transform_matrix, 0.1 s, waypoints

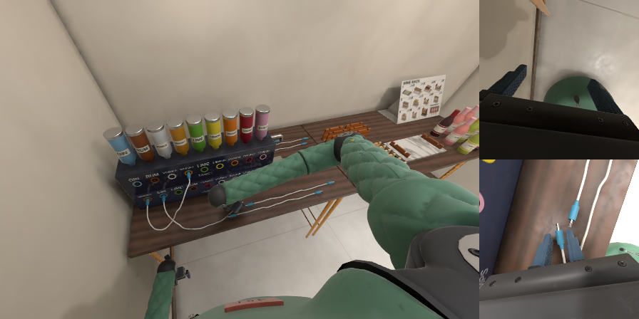R 576 -147 829, 24 -44 -87, -87 -49 0, 25. L 440 242 429, 0 0 -100, 0 -100 0, 110. Base. Camera 137 -24 1617, 66 -19 -72, -28 -96 0
right matrix: 0.423 -0.874 0.241 0.576 -0.756 -0.486 -0.439 -0.147 0.500 0.004 -0.866 0.829; gripper: 0.025
left matrix: 1.000 0.000 -0.002 0.440 0.000 -1.000 0.002 0.242 -0.002 -0.002 -1.000 0.429; gripper: 0.110
base: 0.000 0.000 0.000

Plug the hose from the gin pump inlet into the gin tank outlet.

right matrix: 0.438 -0.864 0.247 0.576 -0.748 -0.503 -0.433 -0.147 0.499 0.005 -0.867 0.824
left matrix: 1.000 0.000 -0.001 0.440 0.000 -1.000 0.001 0.243 -0.001 -0.001 -1.000 0.428
